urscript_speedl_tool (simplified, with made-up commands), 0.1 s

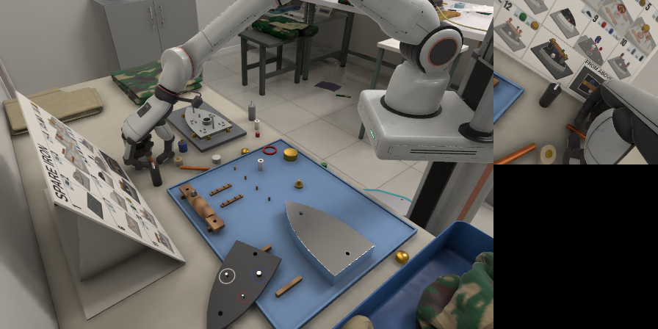R -273 553 712, 0 100 0, -85 0 -52, 6, tips 25 47 154, 25 86 156, 9 62 105, -14 57 94, -31 55 85. Base. Camera 551, -1 61 79, 100 2 0

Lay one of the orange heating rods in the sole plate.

speedl(in_tool([0.000, 0.000, 0.000, 0.00, 0.00, 0.00]), a=5)
rq_move(255)
set_thumb([0.000, 0.000, 0.000])
set_index([0.000, 0.000, 0.000])
set_middle([0.000, 0.000, 0.000])
set_ring([0.000, 0.000, 0.000])
set_little([0.000, 0.000, 0.000])
set_base([0.000, 0.000, 0.00])
